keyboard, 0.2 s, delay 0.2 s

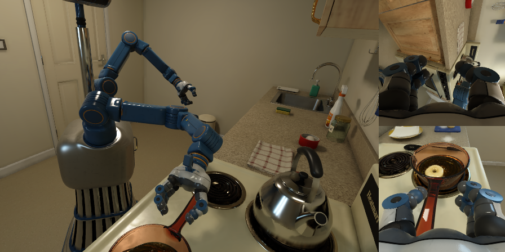R 1 377 369, -34 45 -83, -91 6 41, 50, tips 0 -37 116, 15 35 117, -16 36 117. L 37 346 1215, 66 50 -56, 38 -87 -33, 45, tips 0 34 116, 15 -34 117, -15 -34 117. Camera 471, 3 40 92, 100 -8 0

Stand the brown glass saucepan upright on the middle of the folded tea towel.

R> f2 s1 i5 j3 L> x1
